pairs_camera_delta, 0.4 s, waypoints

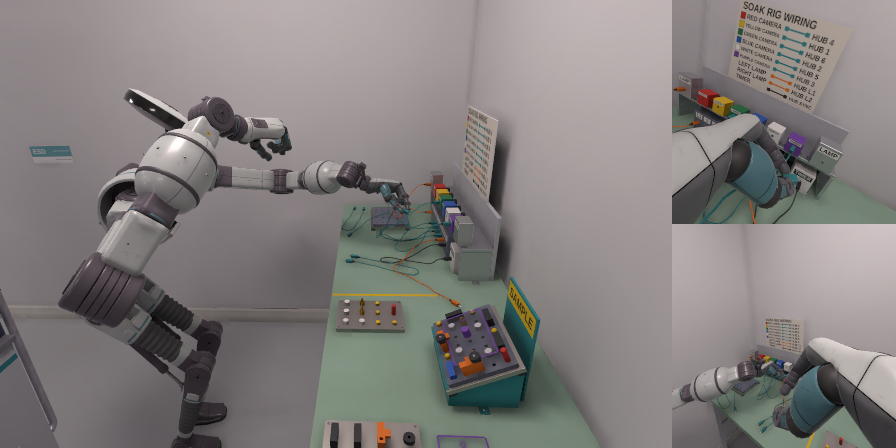R -178 -207 1155, 8 46 88, 93 -36 10, 9, tips 21 37 153, 23 79 155, 9 54 92. L 260 -61 1522, 48 81 -35, -83 29 -47, 0, tips 22 -43 153, 24 -71 155, 9 -56 78. Base. Camera 786, -4 -92 -40

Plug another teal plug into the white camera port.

R: position x=+0 y=+0 z=+0 grip=+1 thumb thumb_x=+0 thumb_y=+0 thumb_z=+0 index index_x=+0 index_y=+1 index_z=+0 middle middle_x=+0 middle_y=+0 middle_z=+0 | L: position x=+33 y=-19 z=+45 rotation rx=-2.1 ry=-24.3 rz=-10.2 thumb thumb_x=+2 thumb_y=-13 thumb_z=-4 index index_x=+2 index_y=+13 index_z=-5 middle middle_x=+0 middle_y=+0 middle_z=+0
